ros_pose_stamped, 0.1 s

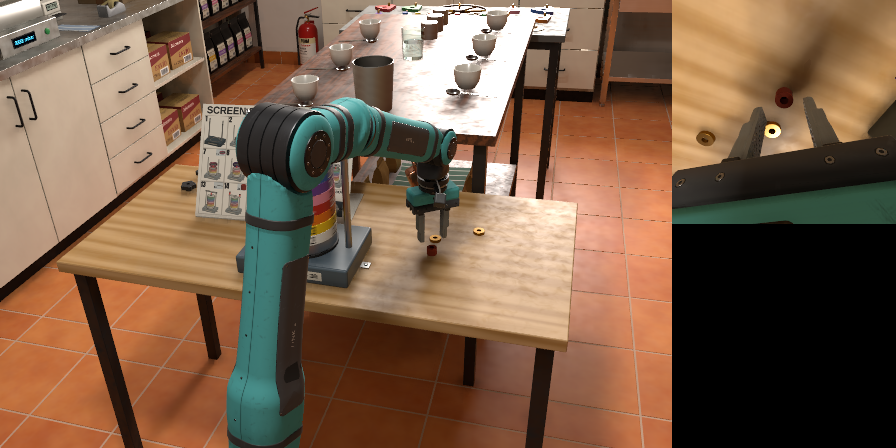R 714 114 54, 0 0 -100, -85 52 0, 44. Base. Camera -422 -681 876, 62 61 -49, 67 -74 -6
pose: {position: {x: 0.7141, y: 0.1139, z: 0.0539}, orientation: {x: -0.489, y: 0.872, z: 0.001, w: 0.001}}
gripper: {position: 0.0445}
base: {forward: 0.0000, left: 0.0000, turn_left: 0.000}

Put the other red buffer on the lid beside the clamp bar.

pose: {position: {x: 0.7145, y: 0.1135, z: 0.0323}, orientation: {x: -0.489, y: 0.872, z: 0.001, w: 0.001}}
base: {forward: 0.0000, left: -0.0001, turn_left: 0.000}
